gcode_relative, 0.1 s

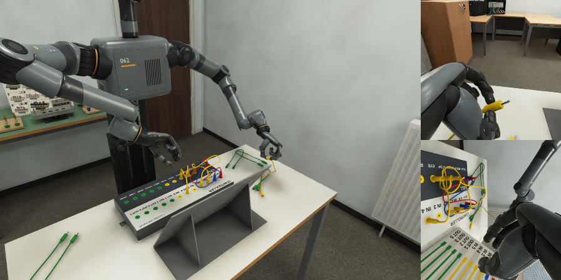R 389 -34 249, 70 24 -67, -33 94 0, 24, tips 17 27 123, 25 67 125, 6 67 125, -13 40 67. L 537 377 160, 30 -54 -78, -91 -41 -6, 1, tips 17 -33 107, 25 -56 108, 6 -44 66, -13 -41 59. Base. Camera 1104 -448 763, -68 57 -46, 63 77 2

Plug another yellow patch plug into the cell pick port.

T1 G91 G1 X0.1 Y0.0 Z7.0 A0.0 B0.0 C0.0 S23.7
T2 G91 G1 X0.0 Y0.0 Z5.9 A0.0 B0.0 C0.0 S0.0
